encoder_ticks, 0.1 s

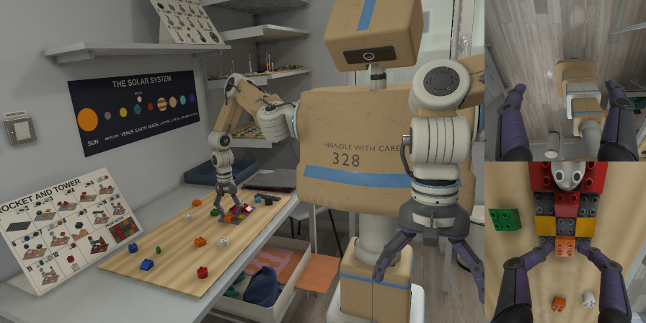R joints 60 138 -128 117 -27 -1 -31, -91 -561 39, 0 0 -100, -1 100 0, 38, tips 0 -28 146, 0 27 146. L joints 120 9 -110 94 -74 28 -97, 391 120 234, 0 0 -100, 0 -100 0, 126, tips 0 75 146, 0 -74 147. Torso joints 501. Base. Camera 911 104 591, -83 -48 -27, -47 87 -10
2736,3622,587,3376,1737,2032,1690,38,0,-28,146,0,27,146,3418,2154,800,3113,1210,2365,948,126,0,75,146,0,-74,147,501,0,0,2048

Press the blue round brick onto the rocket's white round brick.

2652,3603,673,3394,1730,2060,1711,39,0,-28,146,0,28,146,3417,2153,800,3111,1211,2365,947,126,0,75,146,0,-74,147,501,0,0,2048
